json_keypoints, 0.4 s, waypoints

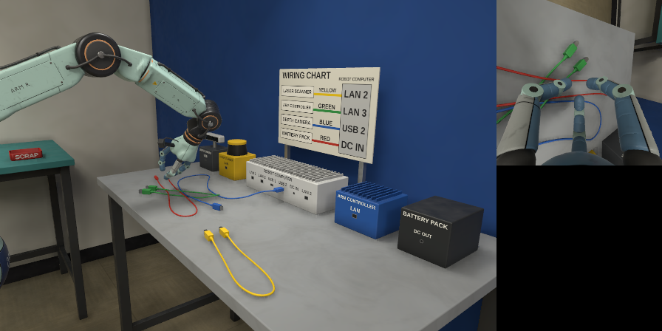R 544 140 69, -32 55 -77, 51 78 36, 27, tips 0 -22 146, 18 11 147, -18 11 146. Base. Camera 87 -973 381, 56 80 -24, 82 -57 0
{"arm": {"points": [581.5, 73.4, 161.4, 531.7, 121.4, 60.6, 555.5, 158.2, 77.3], "thumb": [0.0, -21.7, 146.2], "index": [18.3, 10.8, 146.7], "middle": [-18.4, 10.8, 146.2]}, "base": [0.0, 0.0, 0.000]}

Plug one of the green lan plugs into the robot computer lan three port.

{"arm": {"points": [548.8, 103.4, 114.7, 496.9, 163.3, 21.7, 525.9, 196.0, 38.3], "thumb": [0.0, -22.5, 146.4], "index": [18.3, 10.7, 146.7], "middle": [-18.6, 11.2, 146.5]}}
